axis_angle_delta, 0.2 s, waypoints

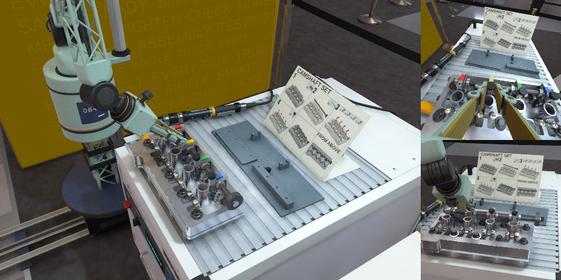R 651 178 198, 1 68 -73, 100 0 1, 24. Camera 1572 -217 995, -67 39 -63, 50 87 0

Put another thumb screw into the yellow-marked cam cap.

position: 0.0 0.0 -0.2; rotation: 0.57 -0.75 -0.34 0.1; gripper: 0.0
